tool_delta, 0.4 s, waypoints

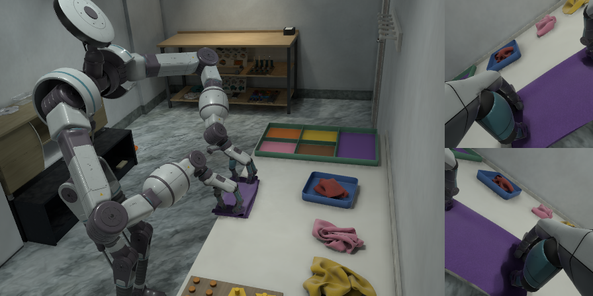R -43 994 1411, 7 100 -2, 95 -8 -29, 30, tips 21 33 153, 30 83 155, 6 83 154. L 23 995 1627, 4 100 -1, -96 4 29, 30, tips 22 -33 153, 30 -83 155, 6 -83 154. Base. Camera 1024, -3 45 89, 100 7 0

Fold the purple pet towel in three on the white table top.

R500500490499500500510t500491500i500503500m500503500 L499502491501500500509t500508501i499497500m500498500 B500500500
